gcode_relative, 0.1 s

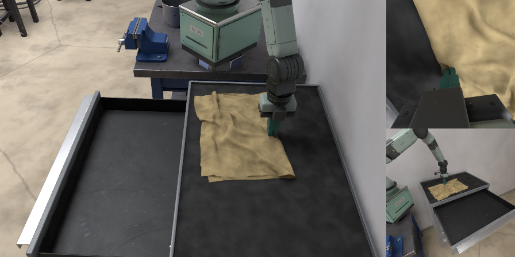R 469 -252 122, 0 0 -100, -65 -76 0, 1. Camera 885 -938 850, -55 48 -68, 67 75 0

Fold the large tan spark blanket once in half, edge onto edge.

G91 G1 X1.8 Y1.9 Z3.6 A0.0 B0.0 C0.0 S0.0
